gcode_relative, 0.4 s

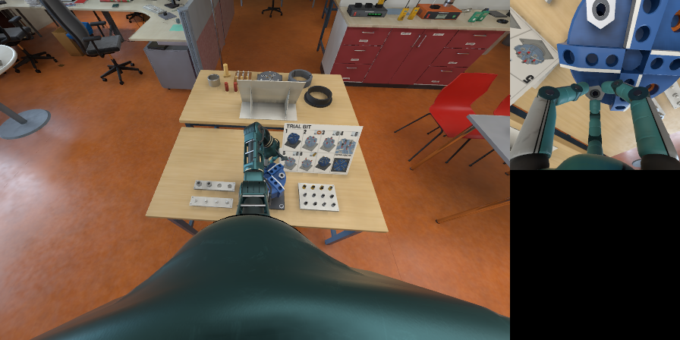R 586 -117 196, 0 0 -100, -16 99 0, 22, tips 0 -19 151, 17 10 152, -16 9 152. Camera 99 -7 917, 52 -5 -85, -9 -100 0

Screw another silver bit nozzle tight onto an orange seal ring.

G91 G1 X0.0 Y0.0 Z0.0 A0.0 B-0.4 C-1.4 S7.6
M100 (thumb) 0.0 -2.4 1.9
M100 (index) 3.0 1.5 2.5
M100 (middle) -2.8 2.4 2.4
